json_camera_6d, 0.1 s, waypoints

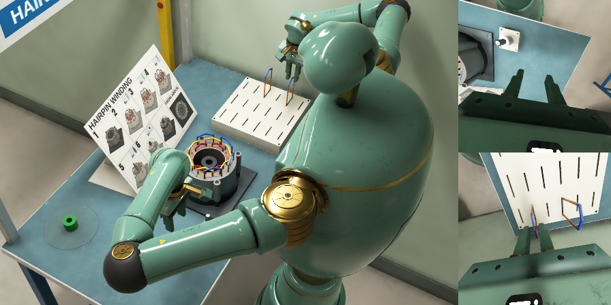R 216 -259 1812, -2 67 74, -88 -37 31, 18. L -135 169 1341, -1 67 74, -49 65 -59, 44. Base. Camera 1334, 2 -67 -74
{"right": {"position": [0.216, -0.259, 1.812], "rotation": [-0.484, 0.644, -0.592, -0.875, -0.369, 0.313], "gripper": 0.018}, "left": {"position": [-0.135, 0.169, 1.341], "rotation": [0.873, 0.368, -0.320, -0.488, 0.645, -0.588], "gripper": 0.044}, "base": [0.000, 0.000, 0.000]}

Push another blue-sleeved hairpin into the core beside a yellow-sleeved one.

{"right": {"position": [0.216, -0.256, 1.816], "rotation": [-0.484, 0.645, -0.592, -0.875, -0.370, 0.312], "gripper": 0.018}, "left": {"position": [-0.135, 0.168, 1.340], "rotation": [0.873, 0.373, -0.315, -0.488, 0.643, -0.590], "gripper": 0.044}, "base": [0.000, 0.000, 0.000]}
